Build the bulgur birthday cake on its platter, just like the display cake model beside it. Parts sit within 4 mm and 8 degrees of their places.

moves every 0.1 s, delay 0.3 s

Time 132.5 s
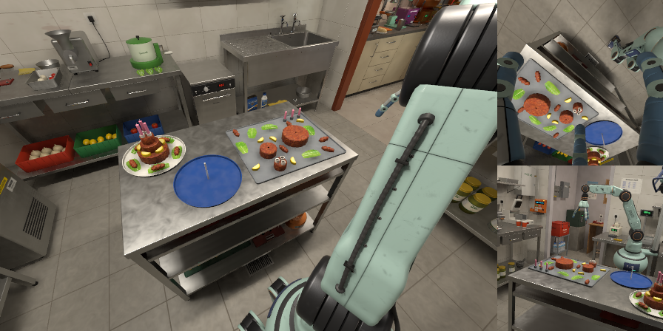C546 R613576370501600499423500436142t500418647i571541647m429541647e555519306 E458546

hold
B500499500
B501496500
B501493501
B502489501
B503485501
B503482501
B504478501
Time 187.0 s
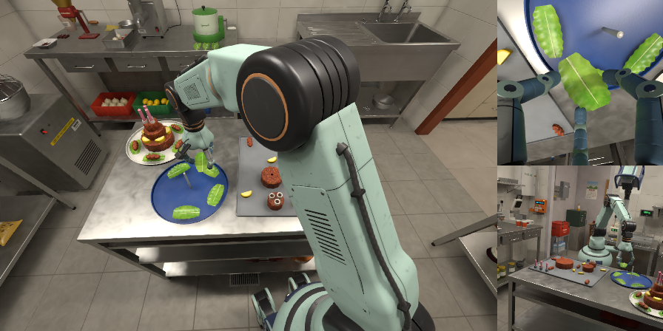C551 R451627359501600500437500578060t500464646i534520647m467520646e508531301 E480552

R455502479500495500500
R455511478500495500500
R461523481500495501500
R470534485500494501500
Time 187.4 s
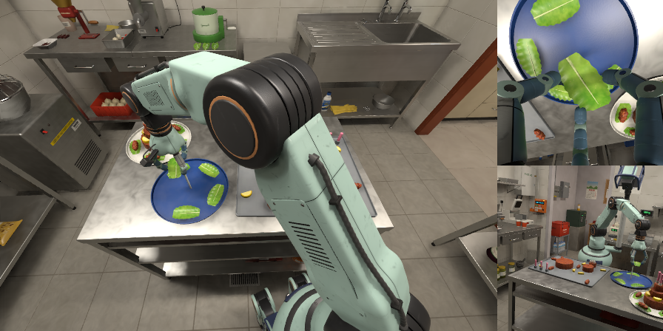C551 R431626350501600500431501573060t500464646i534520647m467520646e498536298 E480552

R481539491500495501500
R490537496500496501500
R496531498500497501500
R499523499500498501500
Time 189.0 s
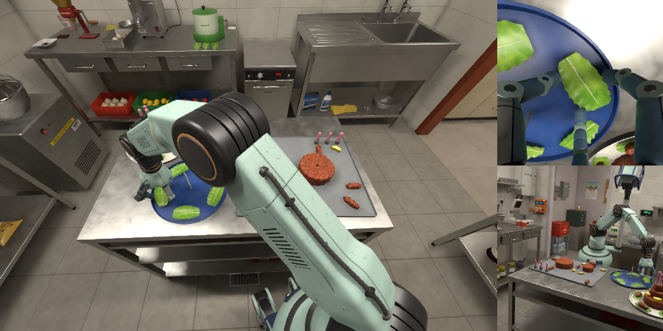C551 R421653343490599497425494566060t500464646i534520647m467520646e488547302 E480552

hold
hold
Rt500501500i497499500m502499500
Rt500501500i499500500m501500500
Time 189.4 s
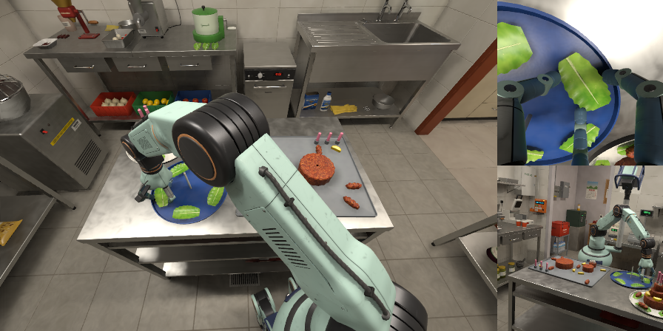C551 R421654343490599496425495566061t500464647i535520647m467520646e488547302 E480552

Rt500498500i502501500m498501500
Rt500496500i503502500m497502500
hold
Rt500496500i501500500m499501500
hold
Ri499499500m499500500
R501494500
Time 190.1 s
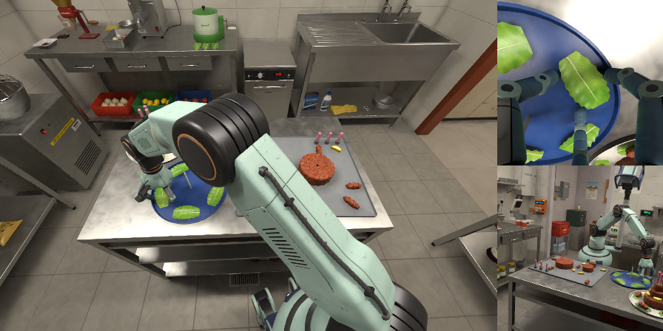C551 R421654343490599496425495566068t500459646i537521647m464521646e488547302 E480552

R501483500
R504472502500499500500
R510462505
R522461507501499499500
R536467508501498499500
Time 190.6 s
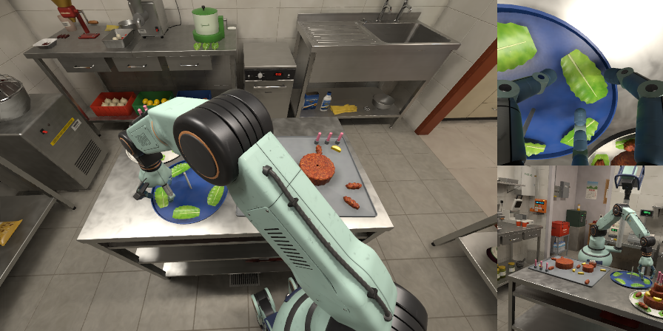C551 R421647343490599496425495566068t500458646i536521647m464521646e490544301 E480552

R545476508500498499500
R549485510500498498500
R551491510500498498500
R552495509500498499500
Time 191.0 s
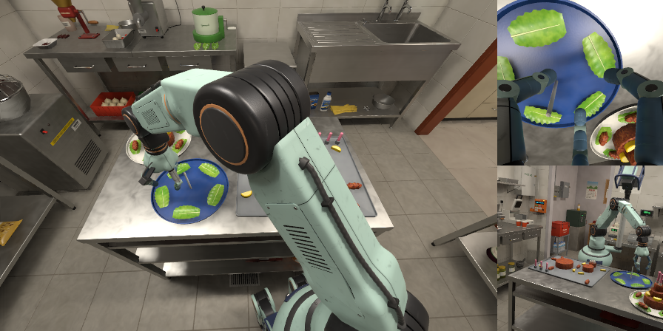C551 R438632347491600497423495563068t500458646i536521647m464521646e501533298 E480552

R554497507500498499500
R554499505500498498500
R554500504
R553501504501499498500
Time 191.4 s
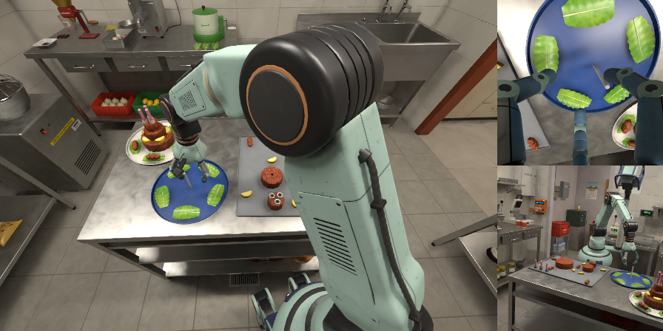C551 R461630350492600497421495561068t500458646i536521647m464521646e514524295 E480552

R554502504501498498500
R555503505
R554503505500498498500
R555503505500498498500
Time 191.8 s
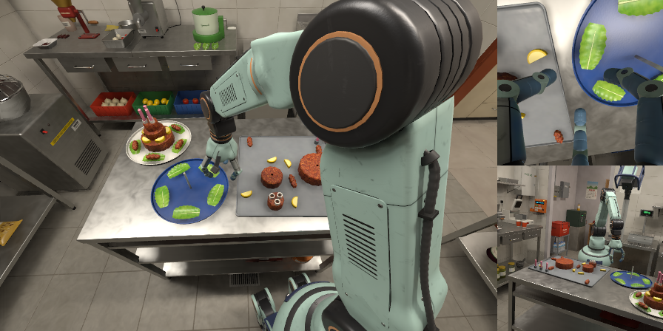C551 R482630351493600498420496559068t500458646i536521647m464521646e524519292 E480552

R555503504
R554503504500498499500
R554504503501498498500
R551505503501498498500
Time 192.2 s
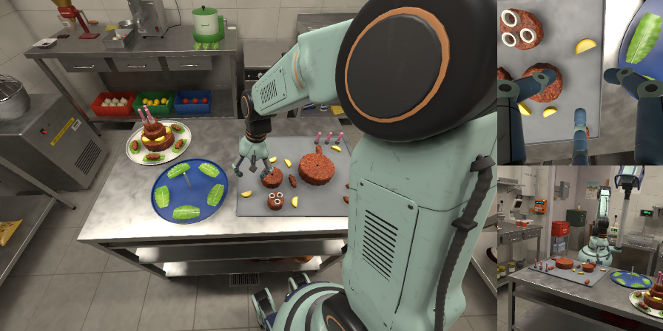C551 R509632353494600498418496557068t500458646i536521647m464521646e532516289 E480552

R551505502
R552506501500498498500
R554506501
R554507502501498498500
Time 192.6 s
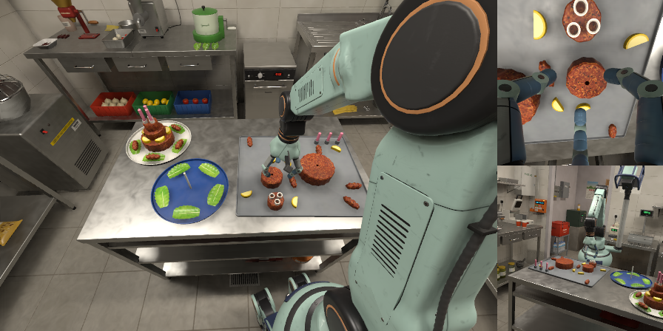C551 R532634354495600499416497555068t500458646i536521647m464521646e539515288 E480552

R554507502
R555507501500498498500
R555507501500498498500
R554507500
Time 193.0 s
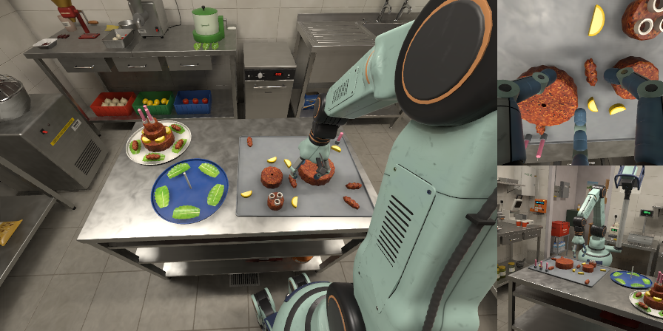C551 R556637354497600499415497552068t500458646i536521647m464521646e545515291 E480552

R554507498501499498500
R555508496501498498500
R550510494500498498500
R542512494
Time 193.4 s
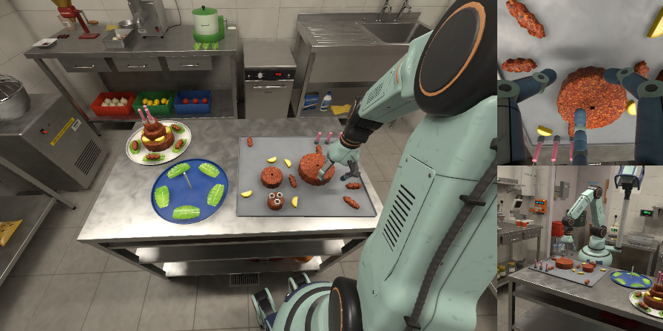C551 R579640353498600500413498550068t500458646i536521647m464521646e553518294 E480552

R531513495500499498500
R520514496
R510511498
R504506499
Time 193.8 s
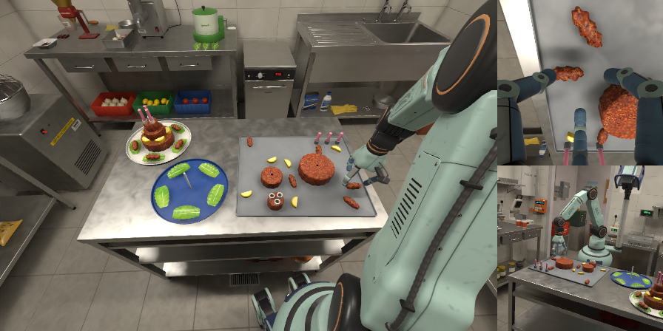C551 R596645350499600500412499548068t500458646i536521647m464521646e561521298 E480552

hold
hold
hold
R500507501t500505500i495497500m504497500
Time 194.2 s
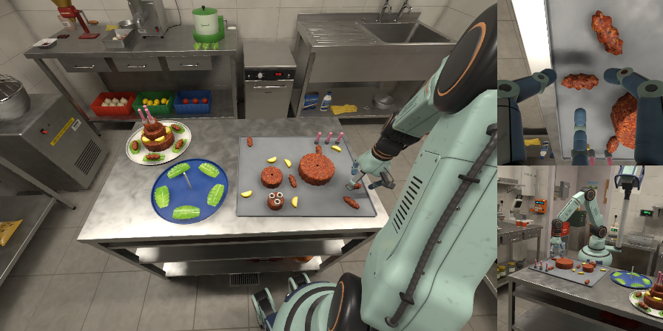C551 R598647349500600500412500548068t500458646i536521647m464521646e563522300 E480552

R500514502500499500500
R500515501t500505500
R500512500t500505500i495497500m504498500
R500509499t500505500m504498500
R500506500m504498500
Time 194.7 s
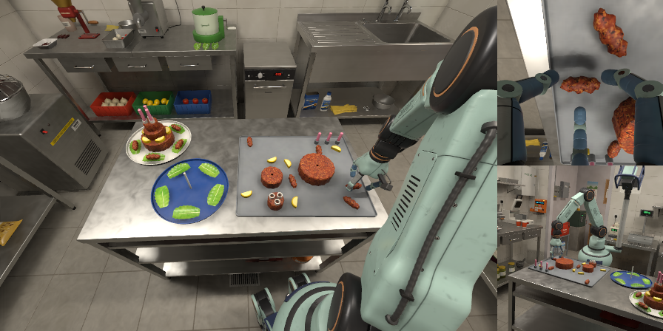C551 R598652350500600500412500547058t500463647i532518647m467519646e564524302 E480552

R500503500i496498499
R500501500t500503499i495497498m504498499
Rt500499500i500500499m501499500
Rt500499500i501501500
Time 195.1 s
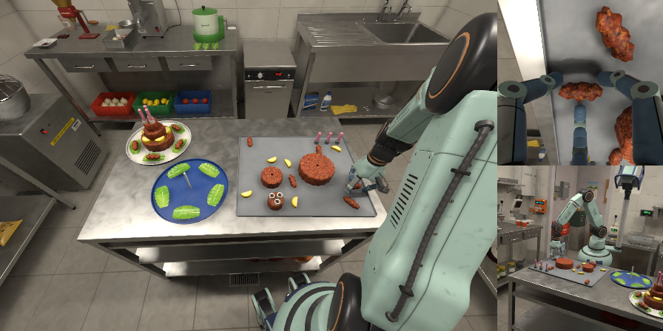C551 R598655350500600500412500547049t500468646i528516647m471517646e565526304 E480552

Rt500504501i498499501m503498501
Rt500504500i497499501
Rt500505500m504498500
Rt500505500i496498500m505498500
Rt500505500i496497500m505497500
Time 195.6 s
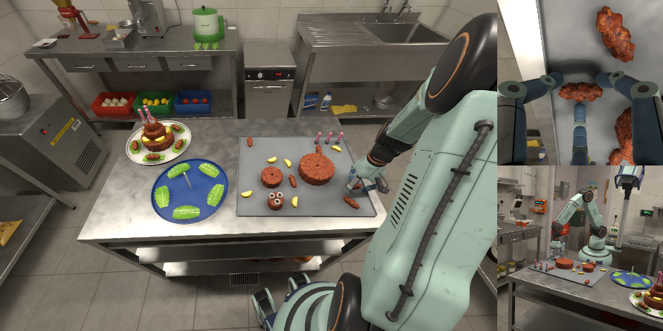C551 R598655350500600500412500547045t500470647i526515646m473515647e565526304 E480552

Rt500505500i496497500
Rt500505500i496497500m505497500
Rt500505500i496498500m505497500
Rt500505500i495498500m505497500
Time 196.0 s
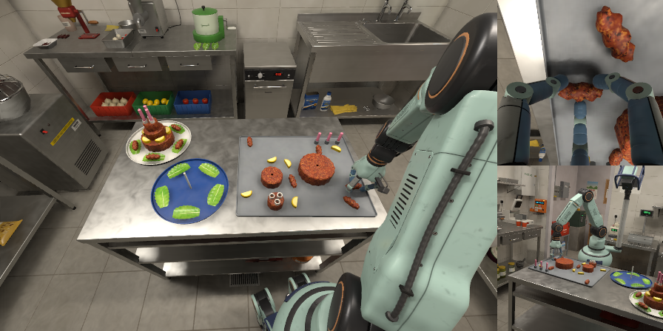C551 R598655350500600500412500547032t500477647i521512647m479512647e565526304 E480552

Rt500502499i498499499m503498498
Rt500503498i495498498m505497497
hold
Ri496498498
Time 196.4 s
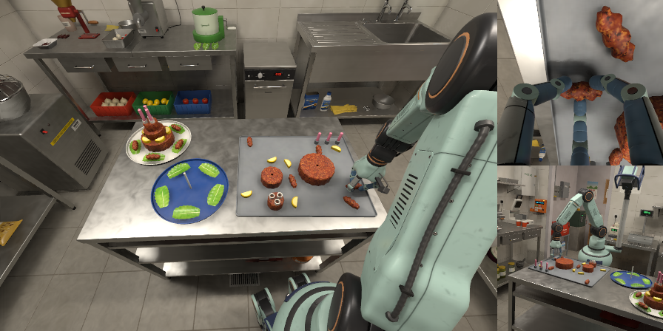C551 R598655350500600500412500547027t500479647i519511647m481511647e565526304 E480552

hold
R500498500
R500490500
R498481500
R488475498
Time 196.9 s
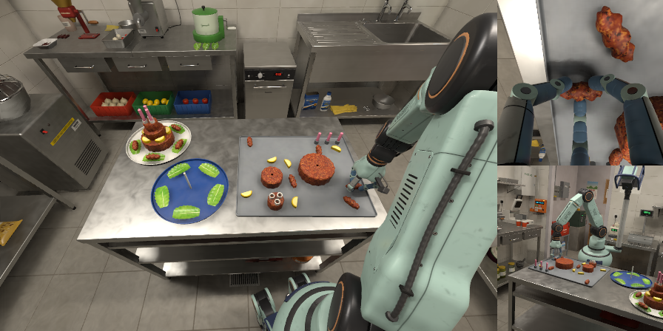C551 R598655350500600500412500547026t500480646i518510646m481511647e565526304 E480552

R476472496
R462476494
R453483493i497500499
R449489492
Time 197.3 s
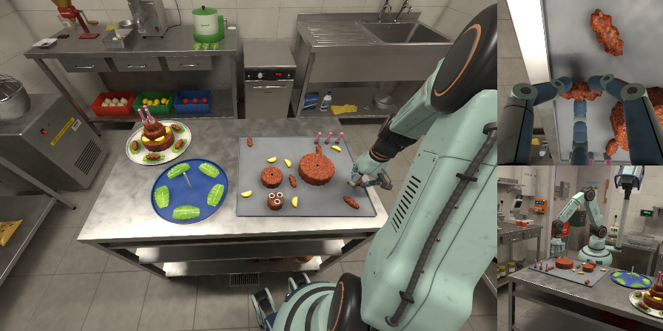C551 R594646349500600500412500547026t500480646i518510646m481511647e559520297 E480552

R447492491
R448495490
R447497489
R447498490
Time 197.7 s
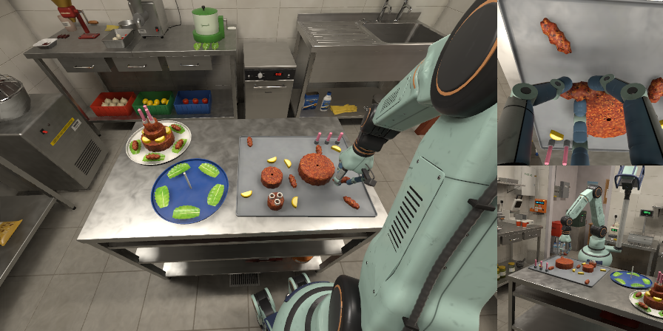C551 R571639346501600500412501547026t500480646i518510646m481511647e549514288 E480552

R445499490
R445500491
R446501491i496501499m505496498
R447501492
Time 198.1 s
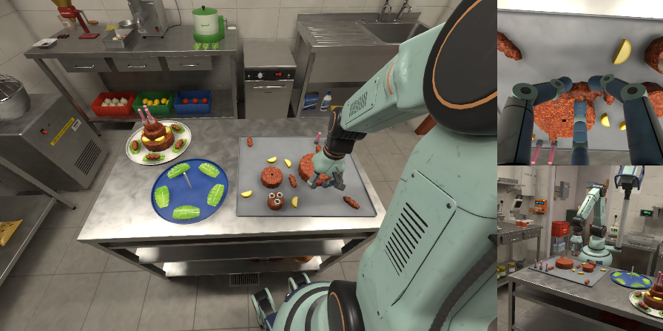C551 R548637342501600500412501547026t500480646i518510646m481511647e542512282 E480552

R447501492
R446501492
R445501491
R446500492
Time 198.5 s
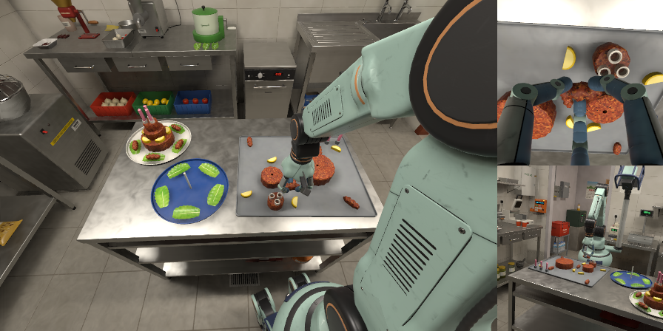C551 R525638338501600500412501547026t500480646i518510646m480511647e537512280 E480552

R447500492
R446501492
R445503491
R446505490
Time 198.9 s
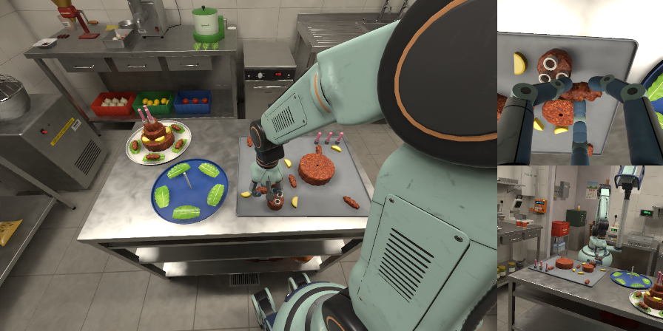C551 R502638335501600500412501547026t500480646i518510646m480511647e531513282 E480552

R447506489
R447506489500501501500
R447506490
R448506490
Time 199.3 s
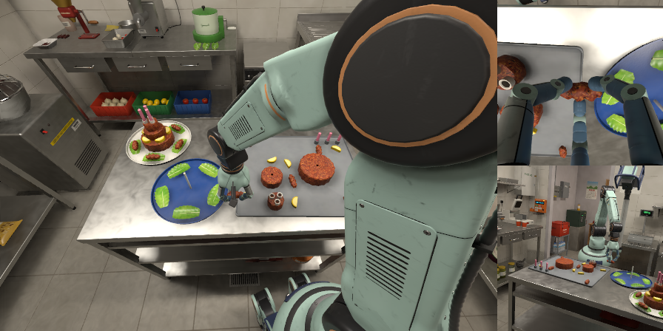C551 R481639331501600500412501547026t500480646i518510646m480511647e522517285 E480552

R448507491i498500499
R454509492
R461511494
R473513496
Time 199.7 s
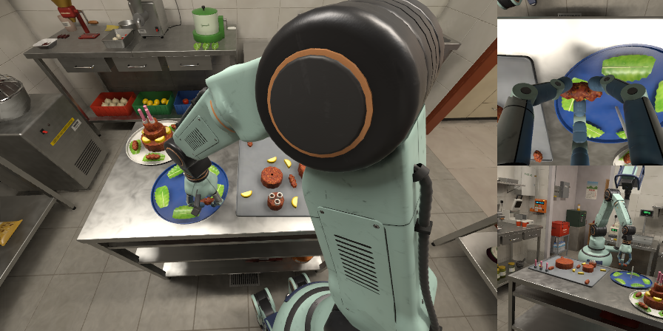C551 R459641327501600500412501548026t500480646i518510646m480511647e509522288 E480552

R485514498
R494509499
hold
R500500500
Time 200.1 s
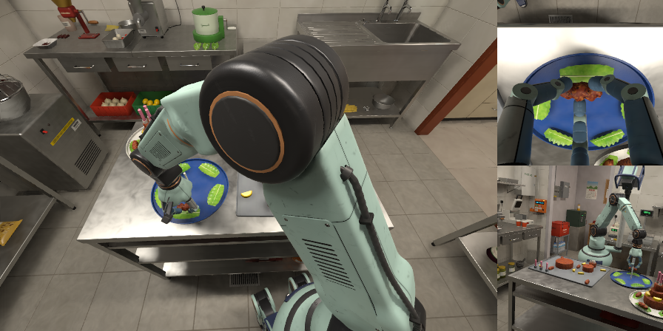C551 R444646325501600500412501548026t500480646i518510646m480511647e501528290 E480552

hold
R500501500
R500504501500498500500
R501508501500497500500m506497497
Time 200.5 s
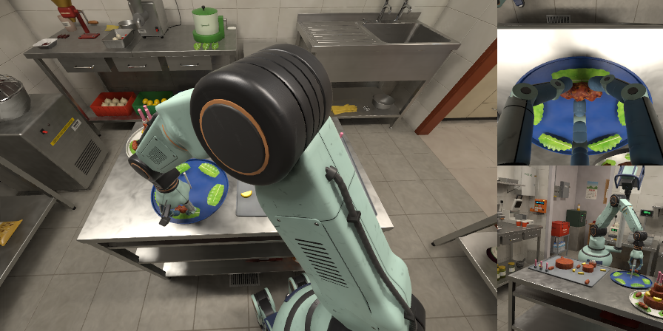C551 R443648325500600500412500548026t500480646i518510646m480511647e500529290 E480552

R501509501500497500500
R500508501
R500506501
R500504500
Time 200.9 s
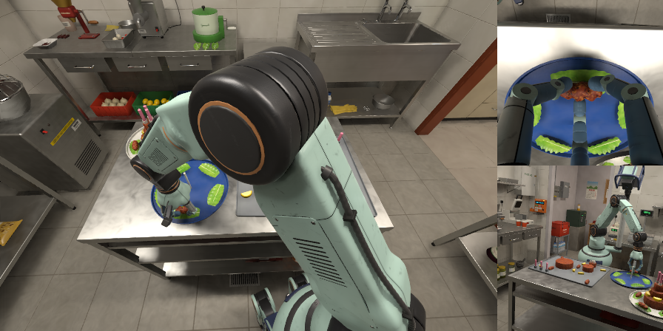C551 R443650325500600500411500545026t500480646i518510646m481511647e499530291 E480552

hold
hold
hold
R500500499500501500500
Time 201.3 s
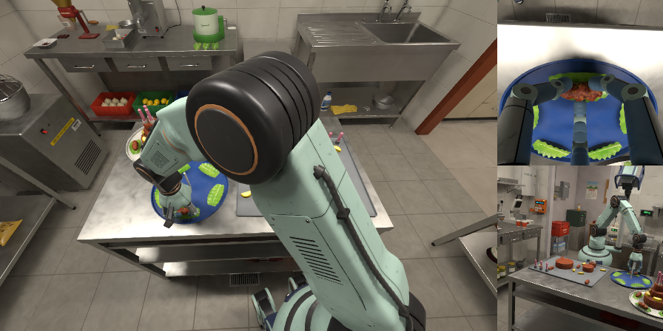C551 R443652325500600500411500545026t500480646i518510646m481511646e498531292 E480552

R500500498500503500500
hold
hold
hold
Rt500501500i499500500m503498499
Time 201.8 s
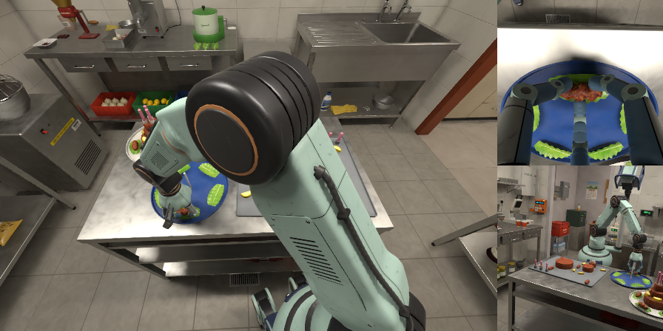C551 R443652325500600500412500547026t500480646i518510646m481511646e498531292 E480552

Rt500501500i499500500m501500500
R500494500t500499500i501501500m499501500
R501484500
R511478501
R528478503t500498500
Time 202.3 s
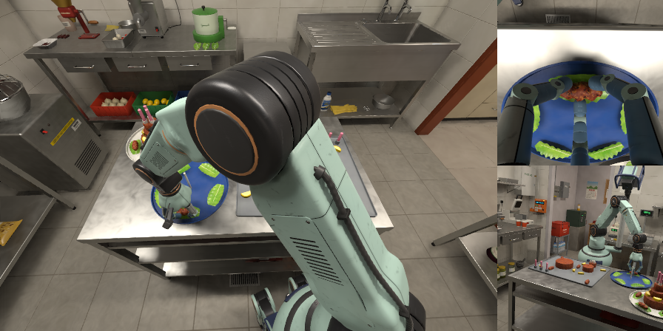C551 R443650325500600500412500547028t500479646i519510646m480512647e499530291 E480552

R541483504500499500500
R548489504
R551493504500499500500
R552494504500498500500
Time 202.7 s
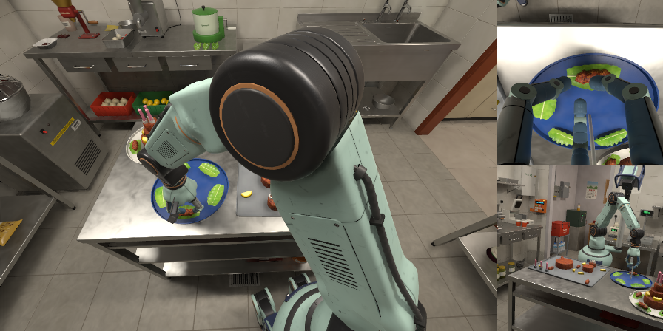C551 R454643326500600500411500546029t500478646i519511646m480512646e508523288 E480552

R553496504
R554497504499499499500
R554497504500499499500
R554497503500498498500
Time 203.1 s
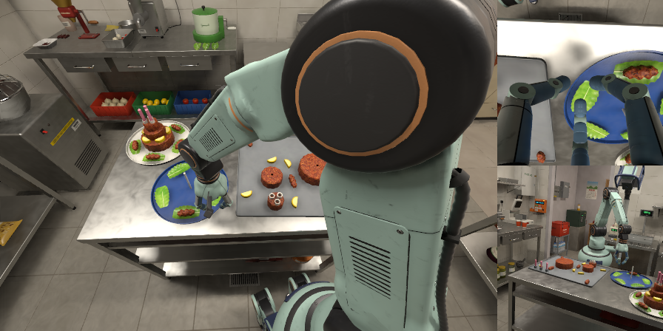C551 R476640327499600500410499544030t500477646i519511646m480512646e522516284 E480552

R553497503
R554497505500499499500
R554497505500499499500
R554498504500498499500
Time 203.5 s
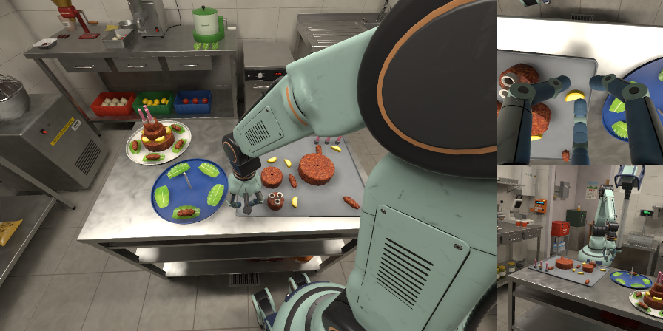C551 R500639328499600500410499543030t500477646i519511646m480512646e532512279 E480552

R553499505
R553499505500499499500
R553500505500499499500
R555500505500498498500
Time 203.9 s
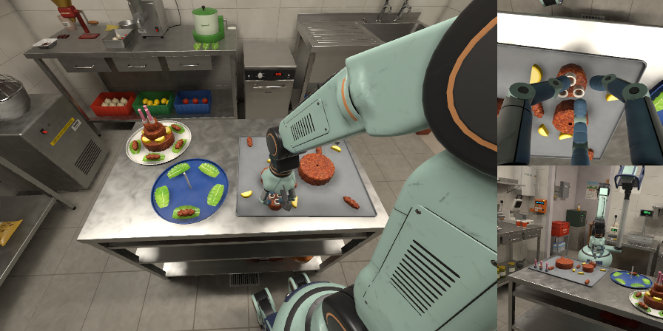C551 R523638330499600500409499541030t500477646i519511646m480512646e538510274 E480552

R556499505
R555499505500499499500
R554501505500499499500
R553503506500498498500
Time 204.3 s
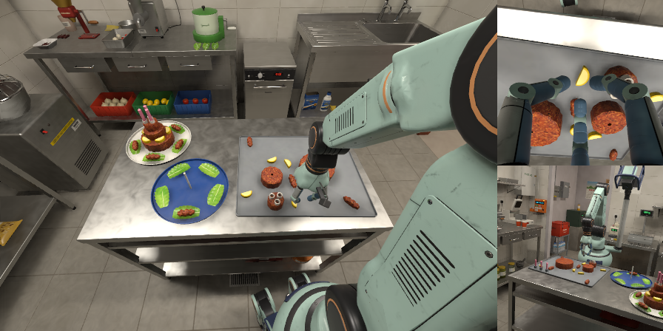C551 R547637331499600500408499539030t500477646i519511646m480512646e542509274 E480552

R553505507
R552507506500499499500
R548510505500499499500
R542513504500499499500
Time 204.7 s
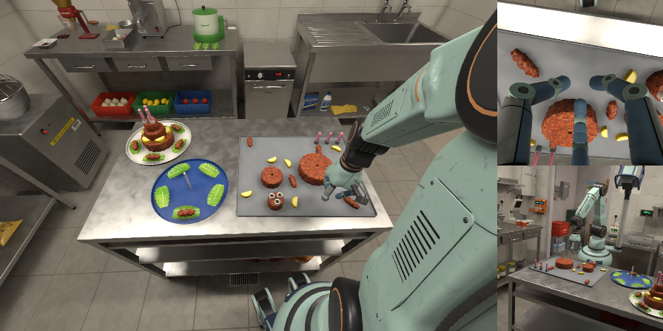C551 R570638333499600500407499537030t500477646i519511646m480512646e547511280 E480552

R530515503500499499500
R517517501
R507514500
R502506500
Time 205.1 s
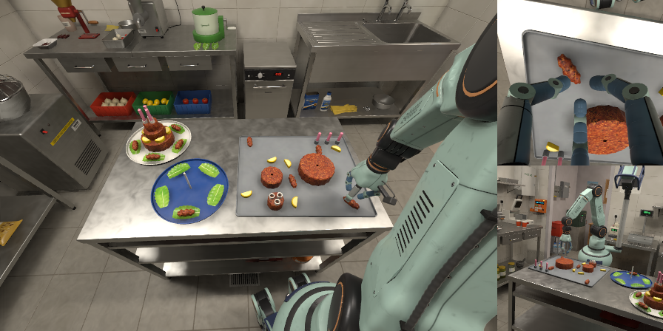C551 R587644334499600500406499535030t500477646i519511646m480512646e555515288 E480552

hold
hold
hold
R501501501500499500500t500490500i509505500m492504500
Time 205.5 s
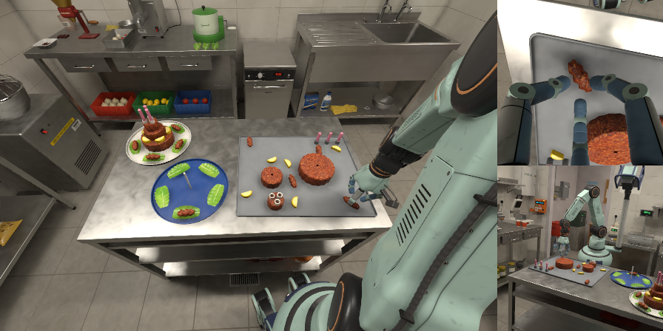C551 R589647334500600500406500535030t500477646i519511646m480512646e557516291 E480552

R502503502
R503507502
R502512501
R500514500
R500513500
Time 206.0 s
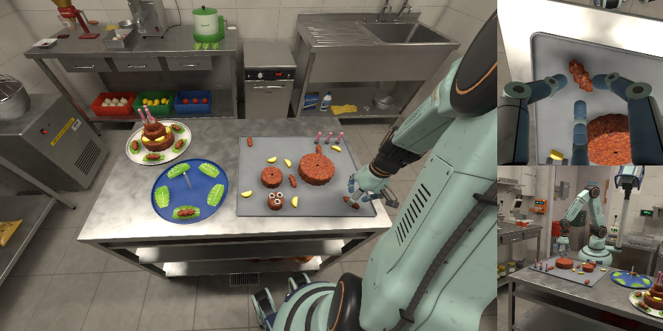C551 R590649335500600500406500534047t500468646i527515646m473515647e558517292 E480552

R500509499
R500506500
hold
R500501500
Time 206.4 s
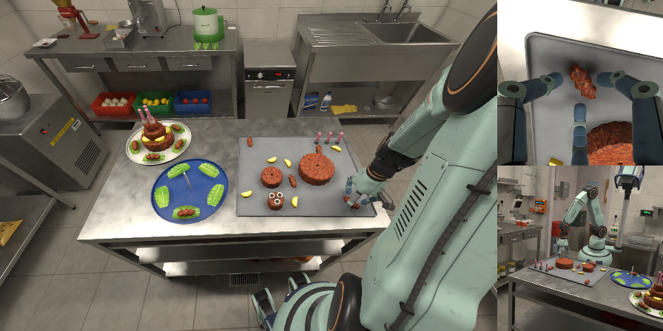C551 R590654335500600500406500534049t500467646i528516646m472516647e560519296 E480552

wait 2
Rt500504500i497498500m504498500
hold
Rt500504500i497498500m504498500
Rt500504500i497498500m504498500
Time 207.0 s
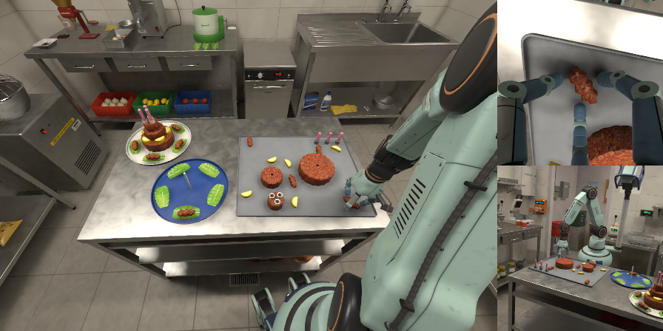C551 R590655335500600500406500534049t500467646i528516646m472516647e561520296 E480552

Rt500504500i497498500m504498500
Rt500504500i497498500m504498500
Rt500504500i497498500m504498500
Rt500504500i497498500m504497500
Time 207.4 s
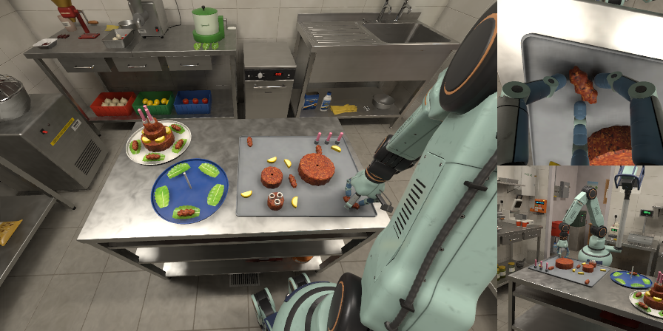C551 R590655335500600500406500534039t500473646i525514646m477513647e561520296 E480552

Rt500504500i497499500m504497500
Rt500504500i496499500m504497500
Rt500504500i496498500m505498500
Rt500501499i498499499m503499498
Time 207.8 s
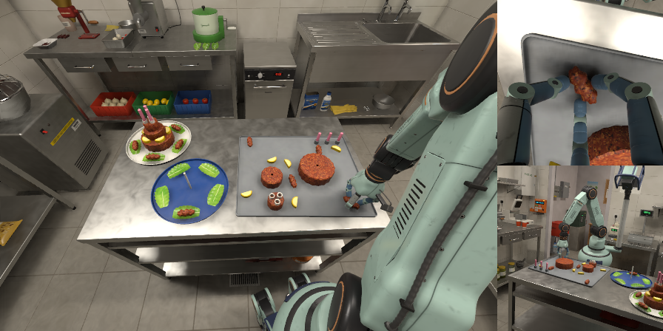C551 R590655335500600500406500534029t500478646i521512646m482510647e561520296 E480552

Rt500502498i496498498m505498497
Rt500502499
Rm503499498
Rt500501500m503499499
hold
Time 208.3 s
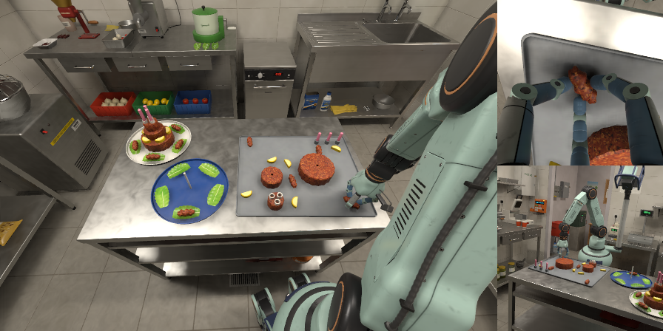C551 R590655335500600500406500534025t500480646i520511646m483509646e561520296 E480552

hold
R500495500
R499485500m503500499
R490478503
R476477507500498499500
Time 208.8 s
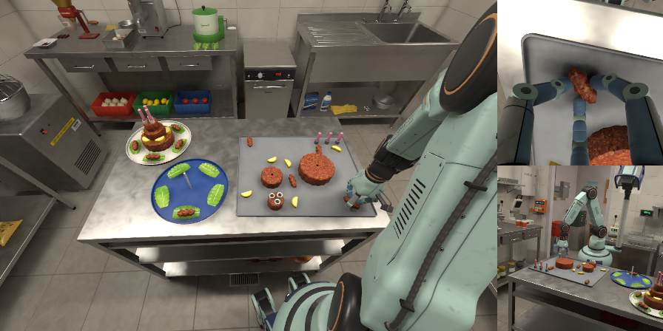C551 R590654335500600500406500534025t500480646i520511646m483509646e560519296 E480552

R462481511500497500500
R454487514500497500500
R450491515500497500500
R448494515500497501500i496498498
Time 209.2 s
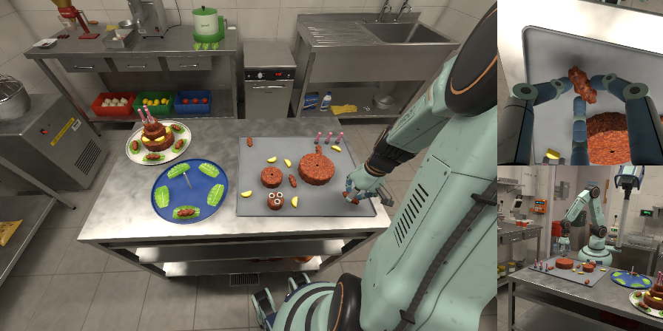C551 R581645337500600500405500532025t500480646i520511646m483509646e553515289 E480552

R449496515500497501500
R448497516500497501500
R447498516500497501500
R446498515500497501500m504501499
